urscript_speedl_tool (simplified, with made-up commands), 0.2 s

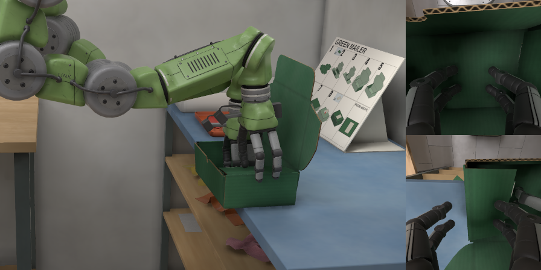R 143 445 1358, 13 99 4, -27 -1 96, 71, tips 18 -43 147, 18 43 147, -18 43 147, -18 -43 147. L 107 513 1500, 1 100 -1, -17 1 99, 50, tips 18 33 147, 18 -33 147, -18 -29 147, -18 31 147. Base. Camera 531, 1 27 96, 100 -5 0

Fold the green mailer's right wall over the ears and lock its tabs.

right: speedl(in_tool([0.007, -0.006, 0.043, 0.00, 0.06, 0.00]), a=5)
right: rq_move(103)
right: set_thumb([0.000, 0.000, 0.000])
right: set_index([0.000, 0.000, 0.000])
right: set_middle([0.000, 0.000, 0.000])
right: set_ring([0.000, 0.000, 0.000])
left: speedl(in_tool([0.000, 0.000, 0.000, 0.00, 0.00, 0.00]), a=5)
left: rq_move(159)
left: set_thumb([0.000, 0.000, 0.000])
left: set_index([0.000, 0.007, -0.006])
left: set_middle([0.000, 0.000, 0.000])
left: set_ring([0.000, 0.000, 0.000])
set_base([0.000, 0.000, 0.00])
